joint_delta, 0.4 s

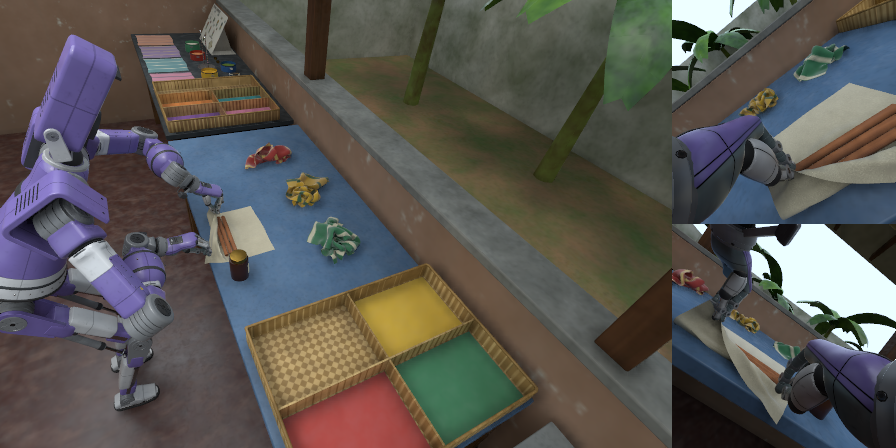R joints 62 47 -92 141 -39 -95 89, 388 -100 37, 53 -1 -85, 85 -1 53, 0, tips 14 55 116, 22 52 122, 4 53 121, -13 65 122. L joints 89 42 -79 126 25 -88 80, 485 82 59, 8 0 -100, -100 1 -8, 0, tips 17 -42 125, 24 -49 125, 4 -44 124, -12 -47 122. Torso joints 375. Base. Camera 285 -1080 1025, 41 63 -66, 88 -46 11

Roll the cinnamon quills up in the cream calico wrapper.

R471491449430363514561529t501470508i499517504m500514504r500505500 L498501498504492498503500t500480492i496512495m500502499 B500500500
